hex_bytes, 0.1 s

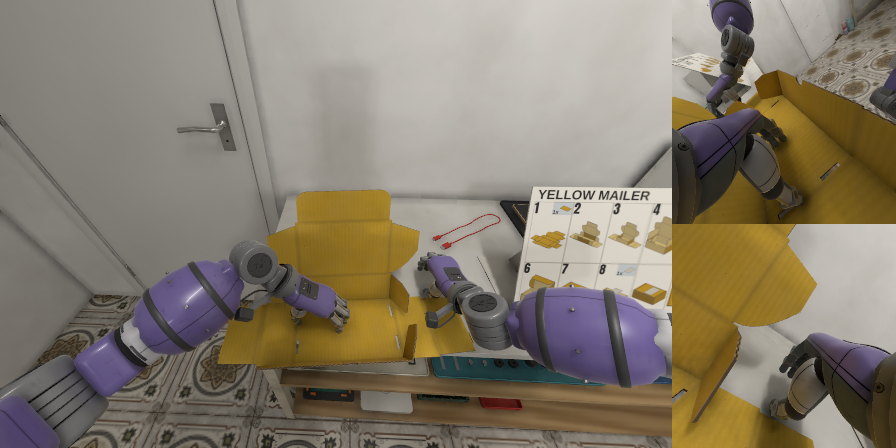R 223 528 385, -6 90 42, -1 -42 91, 43, tips 15 19 124, 21 77 125, 4 77 125, -12 77 122. L -38 537 274, 1 100 5, -100 1 10, 75, tips 13 -1 124, 22 -92 126, 4 -92 125, -13 -92 122. Base. Camera 1314, 0 66 75, 100 0 0

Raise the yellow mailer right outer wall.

7FD7CA7E98008008008718008008008008008008008008008008008008008008008008008003AE800800800800800800800800800800800800800800800
